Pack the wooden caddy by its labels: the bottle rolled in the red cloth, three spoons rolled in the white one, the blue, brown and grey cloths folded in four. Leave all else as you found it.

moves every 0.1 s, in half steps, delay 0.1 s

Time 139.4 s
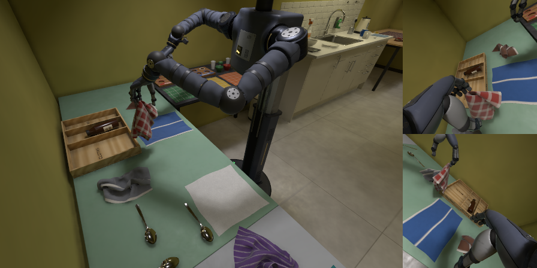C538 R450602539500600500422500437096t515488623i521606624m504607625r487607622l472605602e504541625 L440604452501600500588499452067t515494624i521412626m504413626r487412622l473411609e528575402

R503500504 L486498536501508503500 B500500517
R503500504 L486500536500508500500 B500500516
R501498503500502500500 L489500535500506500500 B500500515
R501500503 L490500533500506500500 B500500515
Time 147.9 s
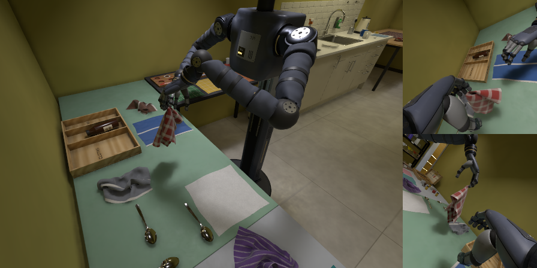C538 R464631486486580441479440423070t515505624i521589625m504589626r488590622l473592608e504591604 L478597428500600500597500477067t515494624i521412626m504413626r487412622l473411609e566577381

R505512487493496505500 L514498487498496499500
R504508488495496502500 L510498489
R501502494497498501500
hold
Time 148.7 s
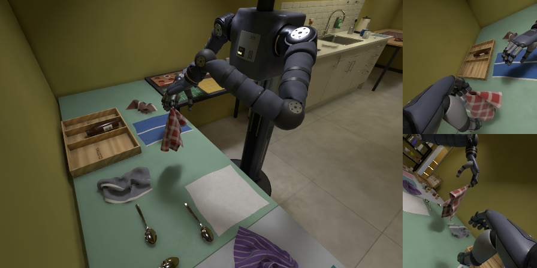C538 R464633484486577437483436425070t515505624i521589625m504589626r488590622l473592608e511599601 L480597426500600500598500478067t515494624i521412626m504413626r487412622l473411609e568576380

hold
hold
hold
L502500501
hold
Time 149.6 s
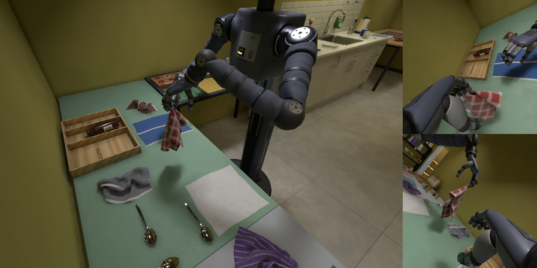C538 R464633484486577437483436425070t515505624i521589625m504589626r488590622l473592608e511599601 L481597426500600500598500478067t515494624i521412626m504413626r487412622l473411609e568576380

hold
hold
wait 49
Re477480509
Re460466515
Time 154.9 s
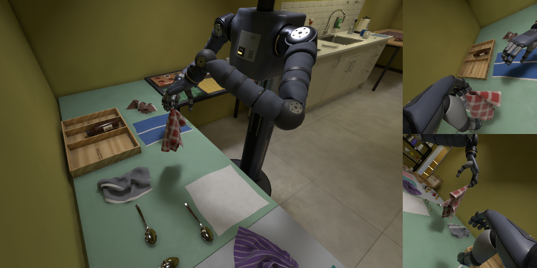C538 R464633484486576437483435425070t515505624i521589625m504589626r488590622l473592608e509597601 L481597426500600500598500478067t515494624i521412626m504413626r487412622l473411609e568576380

R499500502e462468512
Re471474508
Re477480506
Re480484503
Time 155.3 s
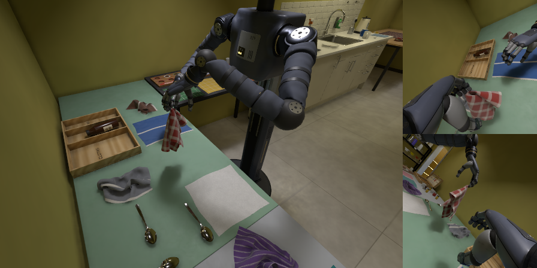C538 R464633484486577437483436425070t515505624i521589625m504589626r488590622l473592608e502591603 L480597426500600500598500478067t515494624i521412626m504413626r487412622l473411609e568576380

hold
Re486486502
hold
Re488490501
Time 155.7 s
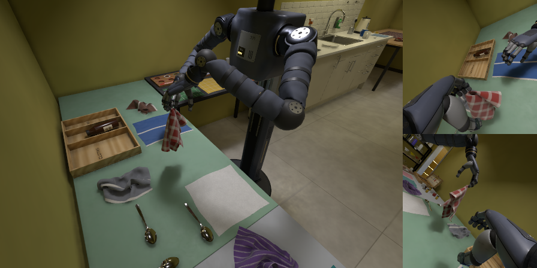C538 R464633484486577437483436425070t515505624i521589625m504589626r488590622l473592608e499589604 L480597426500600500598500478067t515494624i521412626m504413626r487412622l473411609e568576380

hold
Re488490501
hold
Re488490501
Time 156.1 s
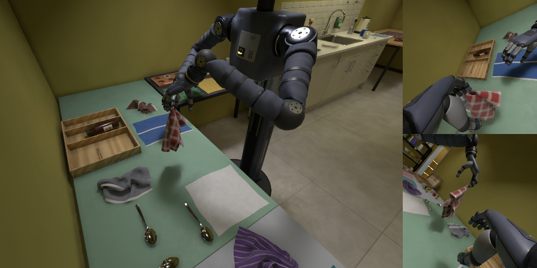C538 R464633484486577437483436425070t515505624i521589625m504589626r488590622l473592608e497587604 L481597426500600500598500478067t515494624i521412626m504413626r487412622l473411609e568576380

hold
Re488488501
hold
Re488488498
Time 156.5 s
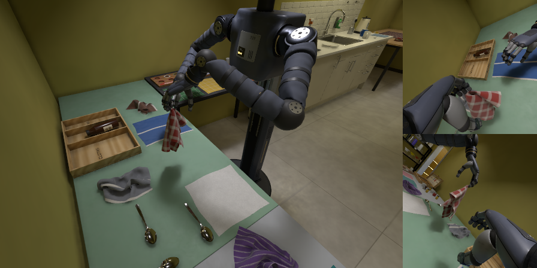C538 R464633484486577437483436425070t515505624i521589625m504589626r488590622l473592608e494585604 L481597426500600500598500478067t515494624i521412626m504413626r487412622l473411609e568576380

L500500500
Rt500501500i500498500m500499500r500499500l500498501e485486499
R501502498497500496500t500505500i500494500m500491500r500491500l500493501 L500498500500498500500
R500500496494502495500i500494500m500490500r500490500l500494501 L499496502500496500500
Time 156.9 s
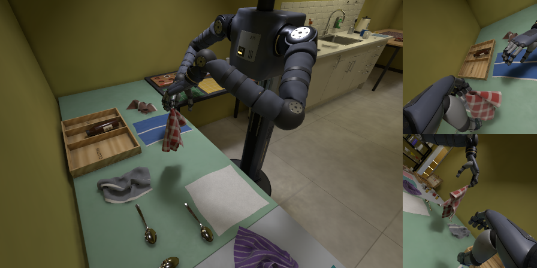C538 R464633484487576437483435426066t515506624i521587625m504587626r488588622l473589609e491582603 L480597426500600500598500479067t515494624i521412626m504413626r487412622l473411609e568576380

R504502493489506490500t500505500i500494500m500495500r500495500l500497500 L498494504502492501500
R507504490483508484500t500504500i500495500m500497500r500497500l499502499 L499492506502488501500
R506506488482508484500t500504500l499503498 L498490508499488502500
R506506485482508484500t500501500i500499500l499500498 L496490507499488502500
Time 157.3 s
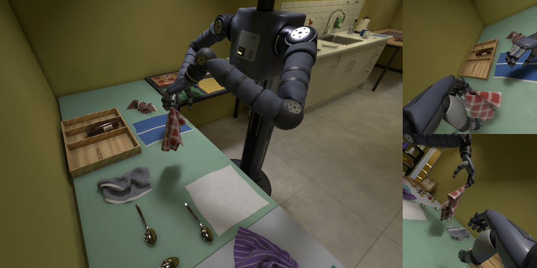C538 R465634482490571430474431433054t515511624i521580625m504580626r488581622l473582611e494587602 L480595426500600500599500486067t515494624i521412626m504413626r487412622l473411609e566576381

R506506485480508483500t500508499i500496500m500497499 L496490507500486500500
R507506486480508483500t500501500i500500501m500500499l499504498 L497492505500486500500
R507506486482510484500t500507500i500496500m500498500l500500499 L497492505498486499500
R506506488482510484500t500498500i500501500m500501500l500499500 L498490508500486500500
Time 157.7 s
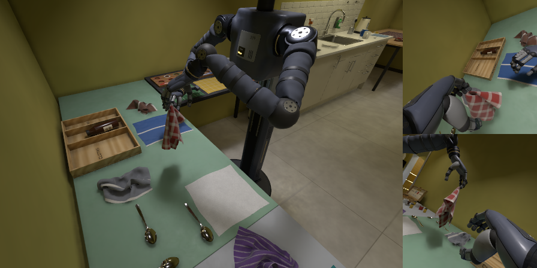C538 R467634478494561421461426446048t515515624i521579626m504578625r488580622l472585609e498593599 L479593428500600500600500496067t515494624i521412626m504413626r487412622l473411609e563576382

R506506488480508483500 L498490508500488500500
R507506486482508484500t500497500 L497490505500488500500
R507506483482508484500 L496490507500486500500
R506506485482508484500 L496492507500486500500
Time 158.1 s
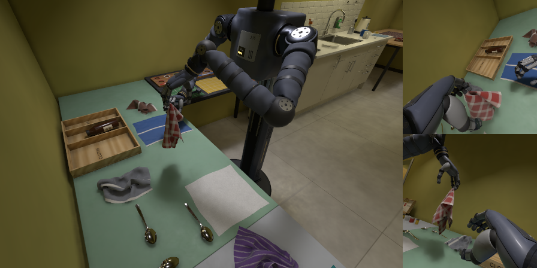C538 R468635475496549413448425460049t515514624i521579625m504579625r488580622l472582609e501600595 L479591429500600500600500506067t515494624i521412626m504413626r487412622l473411609e560575384

R507506486480508483500 L497492505500486500500
R509506487480508483500 L499490506500488500500
R507508486482510484500 L499490506500488500500
R507508486482510484500 L496490507500486500500
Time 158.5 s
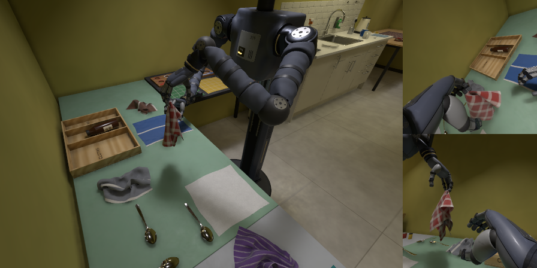C538 R470636471496536407436427475050t515514624i521579625m504579625r488580622l472582609e506606590 L478589431499600500599501516067t515494624i521412626m504413626r487412622l473411609e556575385

R507506486482508484500 L496490507500486500500
R508506484482508484500 L497490505500486500500
R508506484482508484500 L497492505500488500500
R507506486480508483500 L496492507498488499500
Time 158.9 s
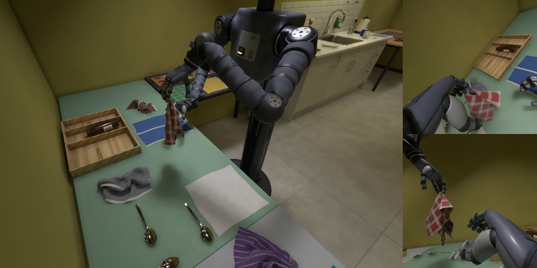C538 R471637468493523403426434490050t515514624i521579625m504579625r488580622l472582609e511611584 L477587432499600500596500527067t515494624i521412626m504413626r487412622l473411609e553574387

R507506486480508483500 L497492505498486499500
R508506484482508484500 L496490507500486500500
R508506484482508484500 L496490507500488500500
R508506484482510484500 L499490506500488500500
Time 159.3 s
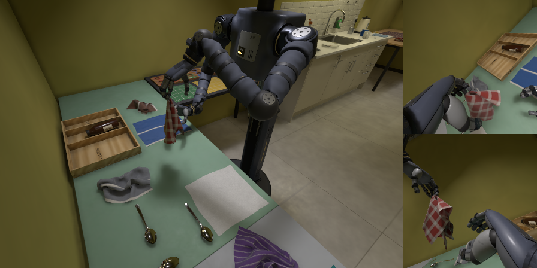C538 R473638464489509401417444504050t515514624i521579625m504579625r488580622l472582609e516616578 L476585433500600500593500536067t515494624i521412626m504413626r487412622l473411609e549573390

R508506484482510484500 L499492506500486500500e484486505
R508506484482508484500 L496490507500486500500e483480502
R508506484480508483500 L496490507500486500500e486480502
R508506484480508483500 L496492507500488500500e484476505
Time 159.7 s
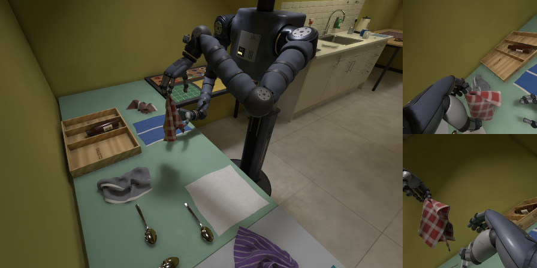C538 R474639461483496402412456517050t515514624i521579625m504579625r488580622l472582609e521620570 L476583435500600500589500546067t515494624i521412626m504413626r487412622l473411609e545569391

R509506482482508484500 L497490505500488500500e484476505
R509506482482508484500 L499490506500486500500e483478507
R508504484482508484500 L499490506500486500500e487482504
R508506484482508484500 L496490507500488500500e487480504
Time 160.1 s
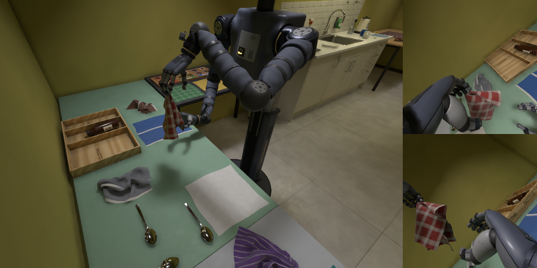C538 R476640457475484404408472528050t515514624i521579625m504579625r488580622l472582609e526623563 L475581436500600500584500555067t515494624i521412626m504413626r487412622l473411609e542565392

R508506484480508483500e511508465 L496490507500488500500e486478506
R509506482481508481500e507506465 L497490505500486500500e486478506
R508504484483508484500 L497492505500488500500e487480507
R507504486485508485500 L497492505500490500500e488478505
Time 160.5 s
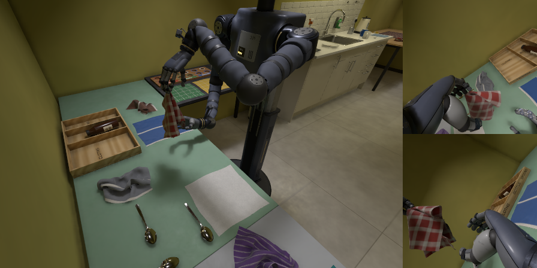C538 R478641454466473410408491538050t515514624i521579625m504579625r488580622l472582609e529624555 L474579438499600500577500564067t515494624i521412626m504413626r487412622l473411609e539560393

R506504489488506489500 L500494504500490500500e493480501
R505502491490504493500 L500496504e492478503
L498496504500498500500
R500500500499500497500 L500498500500498500500
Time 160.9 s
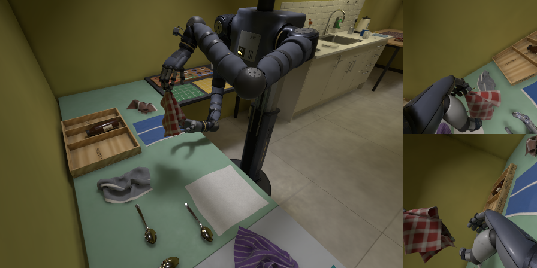C538 R479641452461469413409499541050t515514624i521579625m504579625r488580622l472582609e531625551 L474578439500600500574500567067t515494624i521412626m504413626r487412622l473411609e537556393

R500500500
L500500500
hold
hold
hold
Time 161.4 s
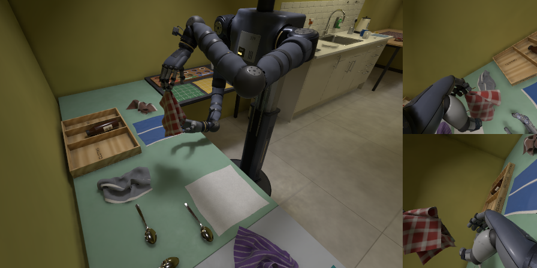C538 R478641452461469413409500541050t515514624i521579625m504579625r488580622l472582609e531625551 L474578438499600500574500568067t515494624i521412626m504413626r487412622l473411609e537556393

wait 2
R497496492
R493492483
R490486472 L500500500
R489484465
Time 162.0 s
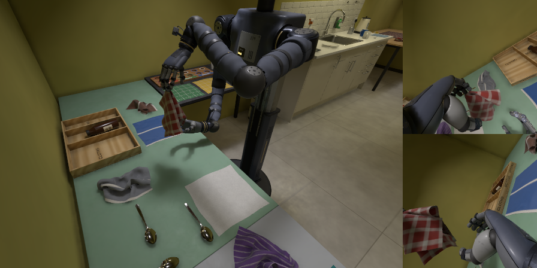C538 R477639448461469413409500541050t515514624i521579625m504579625r488580622l472582609e531626548 L474578439499600500574500568067t515494624i521412626m504413626r487412622l473411609e537556393

R488482462
R486482461
R485482463
R485482463
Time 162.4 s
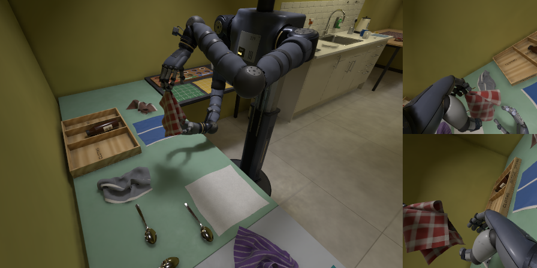C538 R474635440461469413409500541050t515514624i521579625m504579625r488580622l472582609e529625541 L474578438499600500574500568067t515494624i521412626m504413626r487412622l473411609e537556393

R488484467
R490486472
R492490480
R494492486
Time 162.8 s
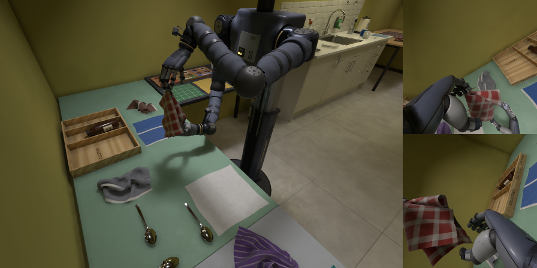C538 R472633433461469413409500541050t515514624i521579625m504579625r488580622l472582609e528625535 L474578438499600500574500568067t515494624i521412626m504413626r487412622l473411609e537556393

R497496492
hold
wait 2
Rt500505500i500495500m500496500r500495500l500495500
hold
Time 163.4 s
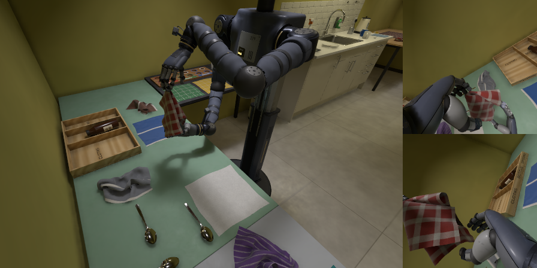C538 R471632432461469413409500541048t515515624i521578625m504578625r488579622l472581609e528625534 L474578439499600500574500568067t515494624i521412626m504413626r487412622l473411609e537556393

Rt500505500i500495500m500496500r500495500l500495500
Rt500504500i500495500m500496500r500495500l500495500
Rt500504500i500495500m500496500r500495500l500495500
Rt500504500i500495500m500496500r500495500l500495500
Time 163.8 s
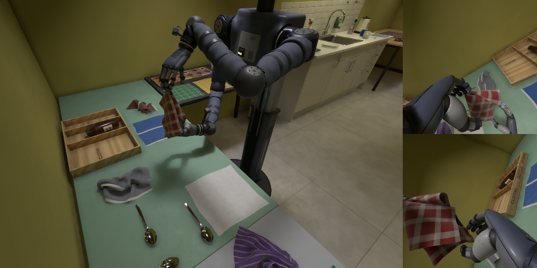C538 R471632432461469413409500541034t515522624i521570625m504572625r488571622l472573609e528625534 L474578438499600500574500568067t515494624i521412626m504413626r487412622l473411609e537556393

Rt500504500i500495500m500496500r500495500l500495500
Rt500504500i500495500m500496500r500495500l500495500
Rt500504500i500495500m500496500r500495500l500495500
Rt500504500i500495500m500496500r500495500l500495500
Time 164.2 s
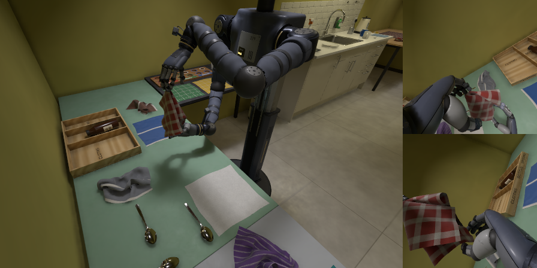C538 R471632432461469413409500541025t515526624i521565625m504568625r488566622l472568609e528625534 L474578438499600500574500568067t515494624i521412626m504413626r487412622l473411609e537556393

Rt500504500i500495500m500496500r500495500l500495500
Rt500504500i500495500m500496500r500495500l500495500
Rt500504500i500495500m500496500r500495500l500495500
Rt500504500i500495500m500496500r500495500l500495500
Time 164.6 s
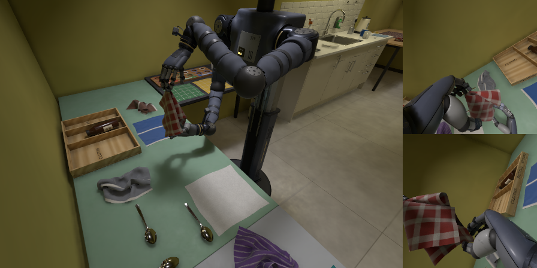C538 R471632432461469413409500541015t515530624i521558626m504563625r488559622l472561609e528625535 L474578438499600500574500568067t515494624i521412626m504413626r487412622l473411609e537556393

Rt500505500i500494500m500496500r500495500l501494500
Rt499505500i500494500m500496500r500495500l501494500
Rt499505500i500495500m500496500r500495500l500495500
Rt500505500m499496500l500497500
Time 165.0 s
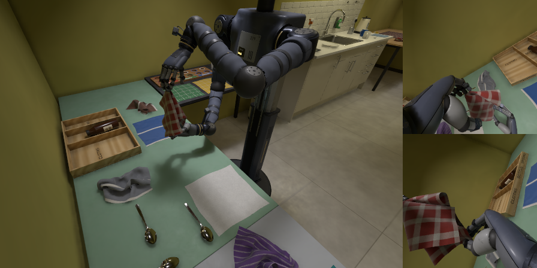C538 R471632432461469413409500541003t515537624i521552626m504557625r488552622l472554609e528625534 L474578438499600500574500568067t515494624i521412626m504413626r487412622l473411609e537556393

Rt500505500i500495499m499496500r500494500l500495500
Rt500505500m500496500
Rt500507499m500495500
Rt501508499m500495500
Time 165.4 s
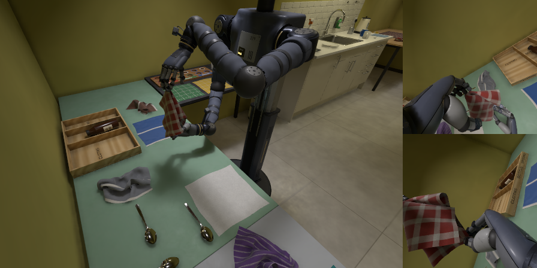C538 R471632432461469413409500541000t514539625i521551626m504553625r488548622l472549609e528625534 L474578438499600500574500568067t515494624i521412626m504413626r487412622l473411609e537556393

Rt501505500m500495500
Rt501504499i500497499m500499500
Rt502512496i499493497m501497498
Rt502519493i499489496m501495497
Rt503522491i498488495
